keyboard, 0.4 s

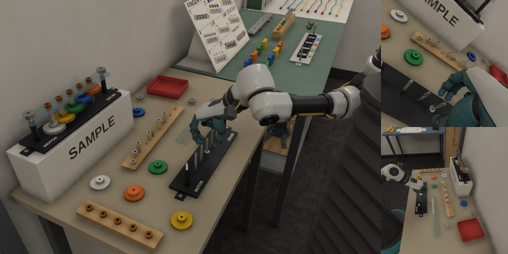R 47 544 679, 0 100 1, -88 -1 47, 32, tips 15 23 124, 24 70 125, 6 70 125, -10 40 66, -21 39 60. Base. Camera 608, 0 59 81, 100 0 0

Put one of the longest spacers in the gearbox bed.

> a13 r43 w16
